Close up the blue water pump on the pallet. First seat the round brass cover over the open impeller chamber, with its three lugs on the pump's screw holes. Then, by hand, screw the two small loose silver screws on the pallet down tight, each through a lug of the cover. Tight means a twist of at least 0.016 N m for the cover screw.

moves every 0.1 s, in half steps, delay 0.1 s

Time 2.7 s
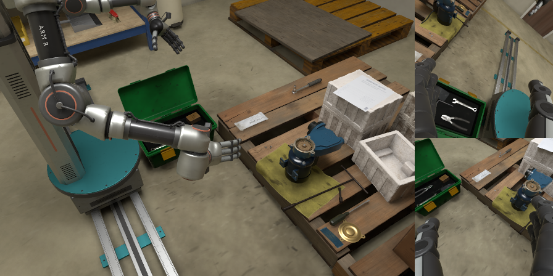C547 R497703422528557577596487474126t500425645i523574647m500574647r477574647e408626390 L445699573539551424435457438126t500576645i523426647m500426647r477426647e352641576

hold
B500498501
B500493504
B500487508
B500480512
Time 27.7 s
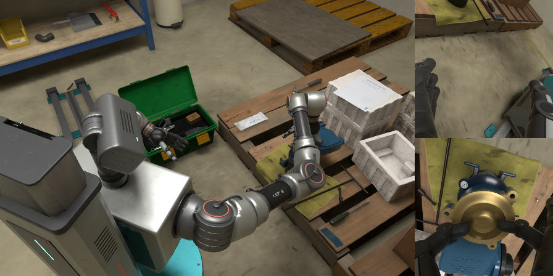C547 R591763476500600500427501568034t500473629i523591638m500525631r477590638e566717395 L455769475577551462485457411126t500576645i523426647m500426647r477426647e366776433

R500480500i500507494r500508494
R500470500t500500499
R500460500i500503498
R500468500r500502498
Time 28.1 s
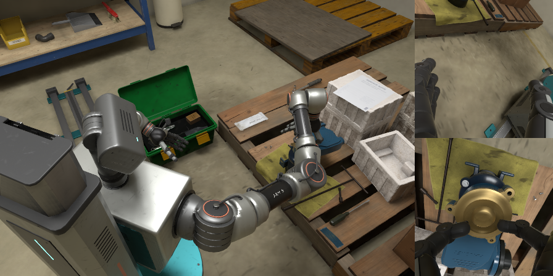C547 R591759476500600500427500568034t500473629i523601631m500525630r477601631e567715395 L455769475577551462485457411126t500576645i523426647m500426647r477426647e366776433

hold
Rr500501499
hold
Ri500502498
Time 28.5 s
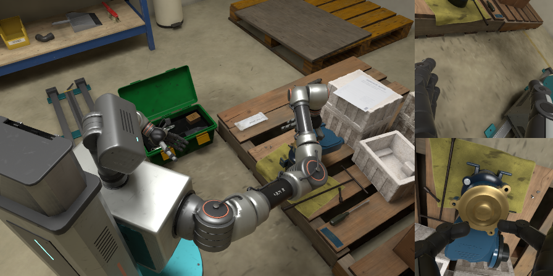C547 R591755476500600500427500568034t500473629i523601631m500525630r477602629e567713395 L455769475577551462485457411126t500576645i523426647m500426647r477426647e366776433

B503504500
B508511502
R500500502 B515521504
B523530505
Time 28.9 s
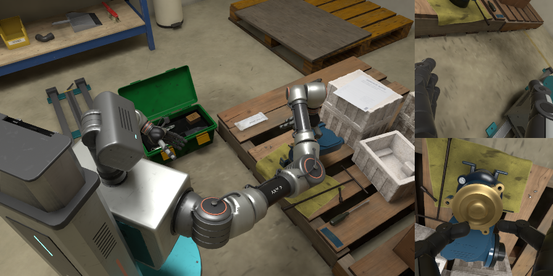C547 R588755482500600500427500568034t500473629i523601631m500525630r477602629e564713401 L451769480577551463486457411126t500576645i523426647m500426647r477426647e362776438

B529538505
B533544506
B537548508
B539551508
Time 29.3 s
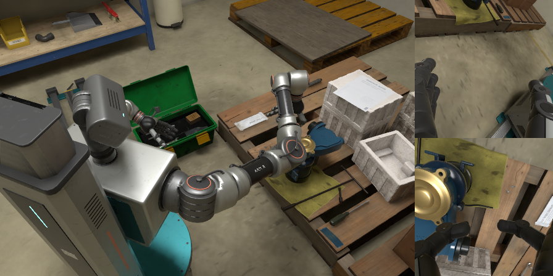C547 R576755502500600500425500567034t500473629i523601631m500525630r477602629e555713418 L440769498578551464487457411126t500576645i523426647m500426647r477426647e353776451

B539551508
B538548508
B536544507
B532539506
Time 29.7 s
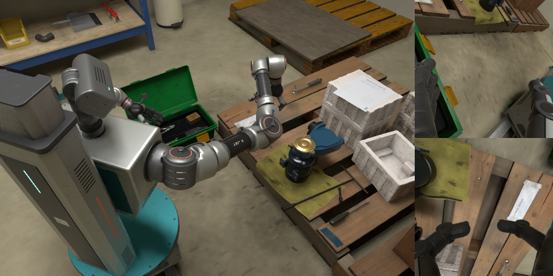C547 R560755530501600500424501565034t500473629i523601631m500525630r477602629e540713446 L424769523579551466489457411126t500576645i523426647m500426647r477426647e338776474

B526532505
B520524504
B513515503
hold
